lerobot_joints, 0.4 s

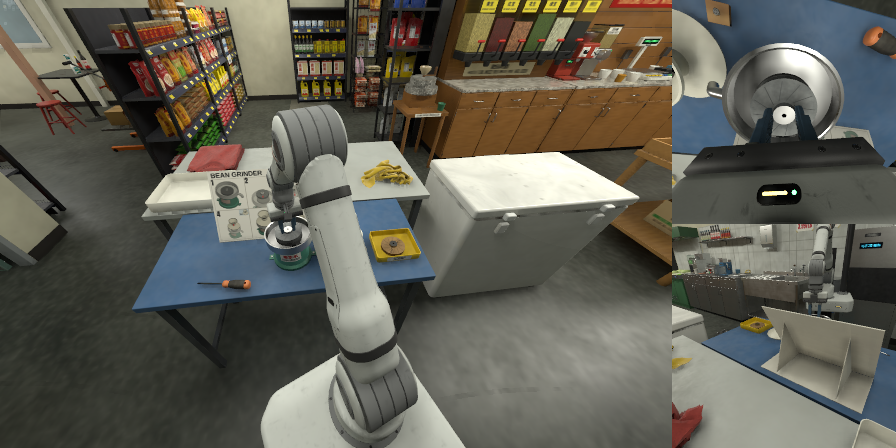R joints 3 33 101 2 42 1, 620 -27 960, 8 2 -100, 10 99 3, 31. Torso joints 521. Camera -3 110 1558, 64 -35 -68, -48 -88 0
{"j1.pos": 3.3, "j2.pos": 32.5, "j3.pos": 100.6, "j4.pos": 1.8, "j5.pos": 42.4, "j6.pos": 1.4, "grip.pos": 28, "t1.pos": 521.4}

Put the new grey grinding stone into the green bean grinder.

{"j1.pos": 3.3, "j2.pos": 33.1, "j3.pos": 100.8, "j4.pos": 1.9, "j5.pos": 41.6, "j6.pos": 1.3, "grip.pos": 0, "t1.pos": 521.4}
